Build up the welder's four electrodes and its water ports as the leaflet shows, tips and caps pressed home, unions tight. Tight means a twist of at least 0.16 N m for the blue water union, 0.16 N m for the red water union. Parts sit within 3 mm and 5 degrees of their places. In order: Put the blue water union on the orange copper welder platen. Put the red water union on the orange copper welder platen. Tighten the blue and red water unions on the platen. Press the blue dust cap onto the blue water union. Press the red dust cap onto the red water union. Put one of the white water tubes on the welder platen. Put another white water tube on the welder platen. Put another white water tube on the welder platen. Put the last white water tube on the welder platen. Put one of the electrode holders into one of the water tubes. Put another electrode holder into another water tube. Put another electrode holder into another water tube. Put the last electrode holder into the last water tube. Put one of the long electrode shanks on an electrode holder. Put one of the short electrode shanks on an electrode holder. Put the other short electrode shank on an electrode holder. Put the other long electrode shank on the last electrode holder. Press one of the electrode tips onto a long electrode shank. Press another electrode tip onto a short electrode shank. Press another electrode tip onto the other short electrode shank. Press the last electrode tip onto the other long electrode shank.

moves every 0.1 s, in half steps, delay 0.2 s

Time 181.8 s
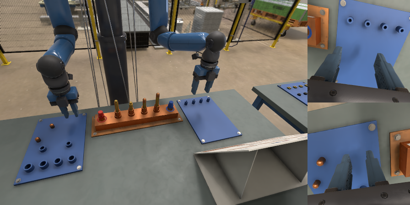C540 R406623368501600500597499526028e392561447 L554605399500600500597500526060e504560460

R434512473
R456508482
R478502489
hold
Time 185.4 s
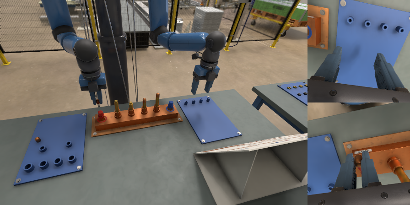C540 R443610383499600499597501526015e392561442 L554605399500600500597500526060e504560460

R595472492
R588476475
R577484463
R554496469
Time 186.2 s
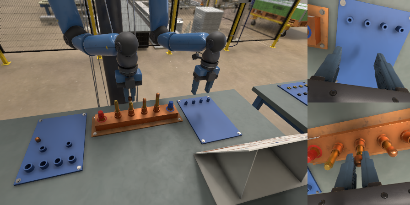C540 R475604378499600500597500526015e413557427 L554605399500600500597500526060e504560460

hold
R500502500
R500508500
R500512503
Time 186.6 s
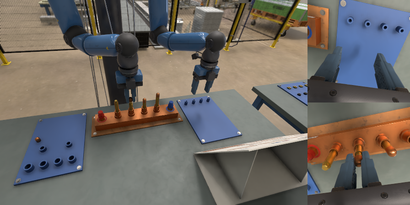C540 R475604378500600500597500526015e412558427 L554605399500600500597500526060e504560460

R500512503
R500512500
R498516501
R498522501
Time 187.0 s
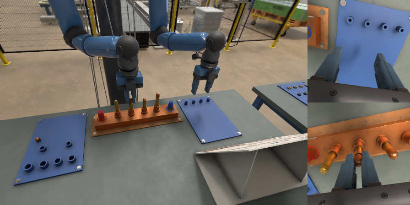C540 R475606378500600500597500526015e412558427 L554605399500600500597500526060e504560460

R498528501
hold
R498516501
hold
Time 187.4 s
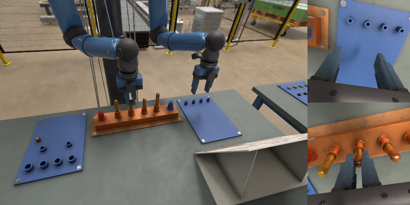C540 R475608378500600499597500526015e412558427 L554605400500600499597500526060e504560460

hold
R498508501
R498500501503500500513
hold
R500500500500500500500
hold
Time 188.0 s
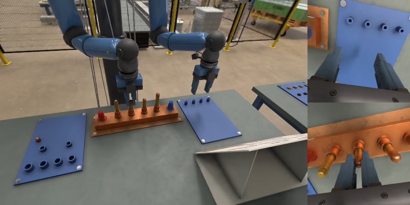C540 R474608378500600500597500526015e412558427 L554605399500600500597500526060e504560460

hold
hold
R500498497
R506498481
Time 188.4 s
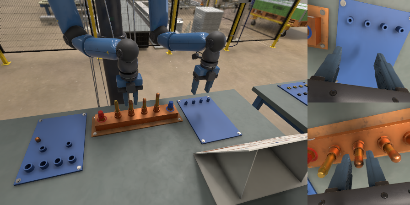C540 R474608378500600500597500526028e412558427 L554605399500600500597500526060e504560460

R508500463
R497502453
R479506449
R452512446
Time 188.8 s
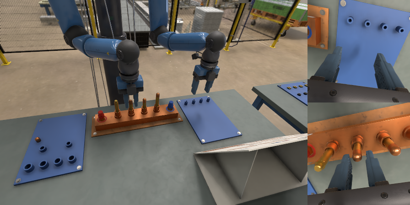C540 R475608372500600500597500526028e415556423 L554605399500600500597500526060e504560460

R432514448
R414516457
R407518468
R403518473
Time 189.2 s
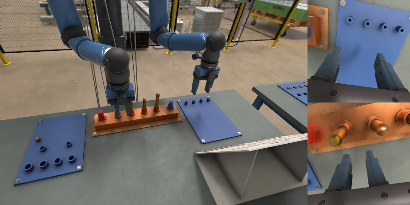C540 R464611361500600500597500526028e410557421 L554605399500600500597500526060e504560460

R404518477
R403518480
R403518480
R401518481
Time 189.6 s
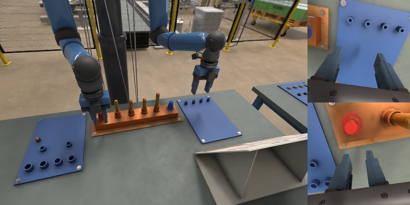C540 R442615355501600500597499526028e402559425 L554605399500600500597500526060e504560460

R401518481
R403518483
R404518482
R401518481
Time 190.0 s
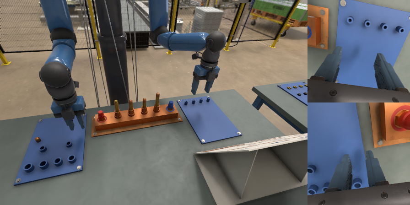C540 R420619351501600500597499526028e397560427 L554605399500600500597500526060e504560460

R401518481
R407516482
R417514482
R438510488
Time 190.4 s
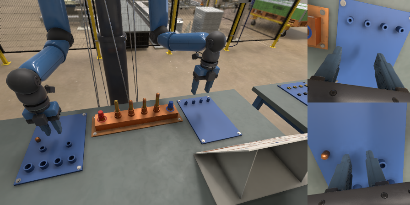C540 R398623347501600500597499526028e393560426 L554605399500600500597500526060e504560460

R460506491
R481504497
hold
hold
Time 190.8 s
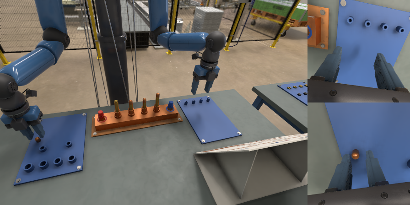C540 R386626344500600500597500526028e391559424 L554605399500600500597500526060e504560460

hold
R500512500
R499526498
R499528498
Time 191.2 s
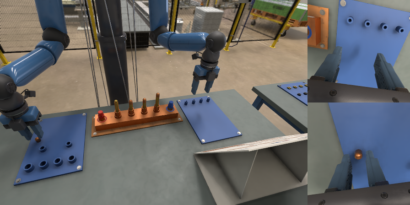C540 R386626344500600500597500526028e391559424 L554605399500600500597500526060e504560460

R500522500
R500512500
hold
hold
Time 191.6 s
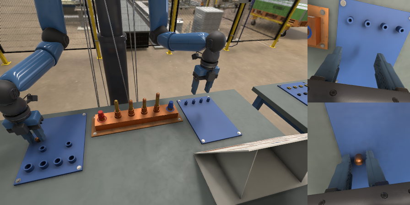C540 R386632344500600500597500526028e391559423 L554605399500600500597500526060e504560460

R501500502500500500478
hold
R500500500
hold
hold
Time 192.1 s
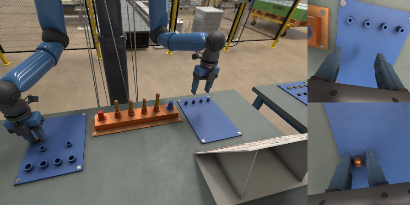C540 R386632344500600500597500526018e391559423 L554605399500600500597500526060e504560460

hold
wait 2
R511482505
R527466511
R551458521
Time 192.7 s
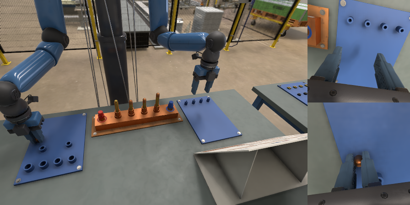C540 R387630345500600500597500526015e392559423 L554605399500600500597500526060e504560460

R569456530
R582456533
R588458536
R588460536
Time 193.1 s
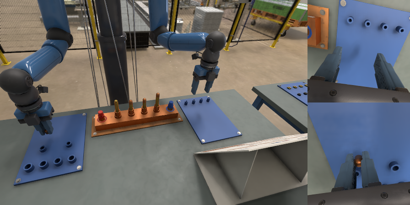C540 R401621350499600500597501526015e394560430 L554605399500600500597500526060e504560460

R590462537
R590462537
R591462536
R591462536
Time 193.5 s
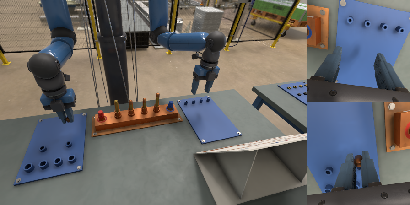C540 R421612358499600500597501526015e396561434 L554605399500600500597500526060e504560460

R591462536
R591462536
R590464535
R587468534
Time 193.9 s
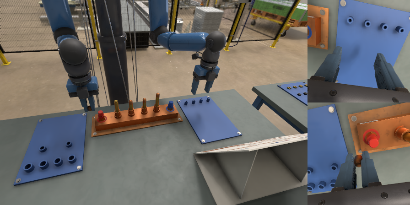C540 R441603366499600500597501526015e399560433 L554605399500600500597500526060e504560460

R581474532
R560486524
R538498515
R517502507
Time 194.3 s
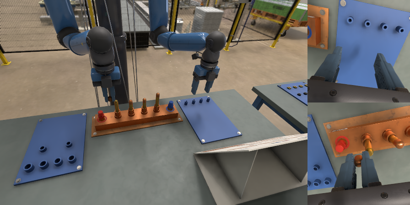C540 R458598373500600500597500526015e405559429 L554605399500600500597500526060e504560460

hold
R500500500
hold
hold
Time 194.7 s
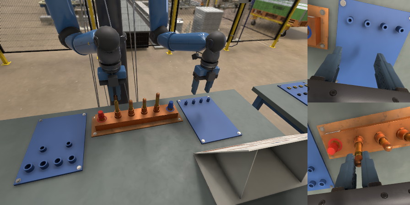C540 R460598374500600500597500526015e406559429 L554605399500600500597500526060e504560460

R500504500
R500508500
R500510500
R500512500
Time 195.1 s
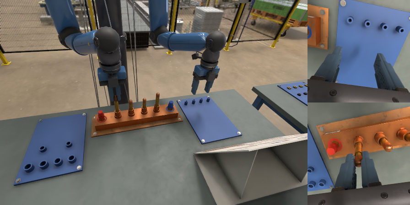C540 R460599374500600500597500526015e406559429 L554605399500600500597500526060e504560460

R500514500
R498516501
R498522501
R500526500
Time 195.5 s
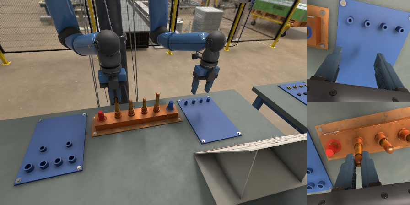C540 R460601374500600500597500526015e405559429 L554605399500600499597500526060e504560460

R500524500
hold
R498516501
hold
R498514501
R498508501
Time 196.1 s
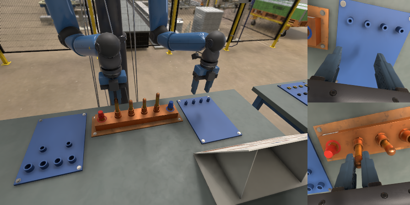C540 R460603374500600499597500526015e405559430 L554605400500600499597500526060e504560461

R498500501501500502513
hold
hold
hold
hold
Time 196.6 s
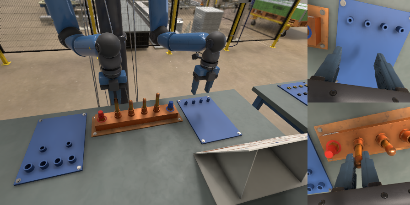C540 R460603374500600500597500526019e405559430 L554605399500600500597500526060e504560460

R500498500
R502498496
R504500478
R505500458500500500532
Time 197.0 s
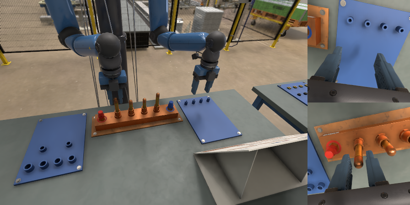C540 R460603374500600500597500526028e405559429 L554605399500600500597500526060e504560460

R500498444
R486496441
R456494455
R427492476499500498500
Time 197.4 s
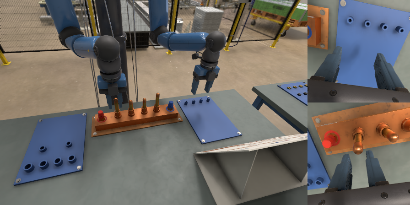C540 R460603364499600500597500526041e409557423 L554605399500600500597500526060e504560460

R404492489
R394490496
R395490500
R405492500
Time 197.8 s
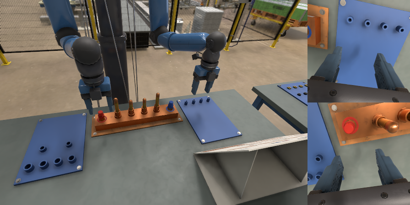C540 R443601359501600500597499526060e401559427 L554605399500600500597500526060e504560460

R428496499
R453496499
R477498502
hold
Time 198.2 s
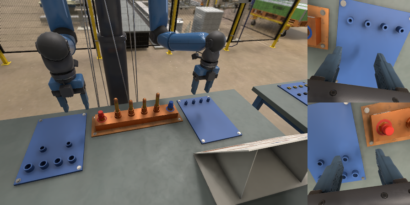C540 R424600359501600500597499526060e397560431 L554605399500600500597500526060e504560460

R500500500
hold
hold
hold
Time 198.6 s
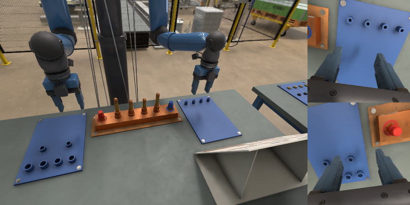C540 R423600359500600500597500526060e396560432 L554605399500600500597500526060e504560460

hold
hold
hold
hold
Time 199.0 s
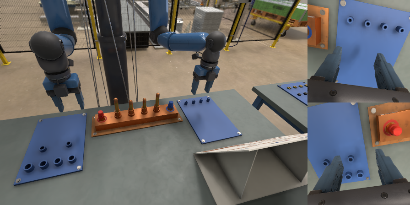C540 R423600359500600500597500526060e396560432 L554605399500600500597500526060e504560460

hold
hold
hold
hold
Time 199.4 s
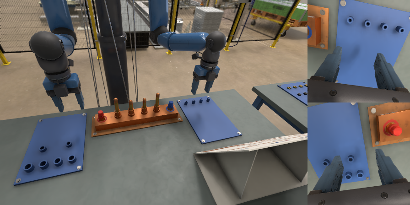C540 R423600359500600500597500526060e396560432 L554605399500600500597500526060e504560460

done
